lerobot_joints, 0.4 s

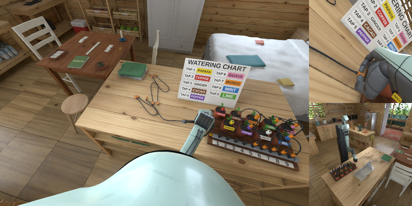R joints 21 5 120 -2 -85 -19, 550 -185 852, -1 -24 -97, 99 -12 2, 0, tips 23 42 129, 26 68 131, 8 54 76, -14 52 68. Torso joints 602. Base. Camera 103 18 1575, 59 15 -79, 25 -97 0
{"j1.pos": 20.9, "j2.pos": 4.7, "j3.pos": 120.0, "j4.pos": -2.2, "j5.pos": -84.7, "j6.pos": -19.0, "grip.pos": 0, "thumb_x.pos": 22.8, "thumb_y.pos": 42.3, "thumb_z.pos": 128.7, "index_x.pos": 26.1, "index_y.pos": 68.1, "index_z.pos": 131.4, "middle_x.pos": 8.2, "middle_y.pos": 53.7, "middle_z.pos": 75.9, "ring_x.pos": -13.5, "ring_y.pos": 51.6, "ring_z.pos": 67.7, "t1.pos": 602.1, "forward.pos": 0.0, "left.pos": 0.0, "turn_left.pos": 0.0}

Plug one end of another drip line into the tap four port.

{"j1.pos": 25.6, "j2.pos": 6.8, "j3.pos": 115.5, "j4.pos": 0.7, "j5.pos": -82.7, "j6.pos": -24.1, "grip.pos": 0, "thumb_x.pos": 24.2, "thumb_y.pos": 57.3, "thumb_z.pos": 121.1, "index_x.pos": 27.6, "index_y.pos": 52.7, "index_z.pos": 121.7, "middle_x.pos": 8.2, "middle_y.pos": 53.7, "middle_z.pos": 75.8, "ring_x.pos": -13.5, "ring_y.pos": 51.2, "ring_z.pos": 68.4, "t1.pos": 602.1, "forward.pos": 0.0, "left.pos": 0.0, "turn_left.pos": 0.0}
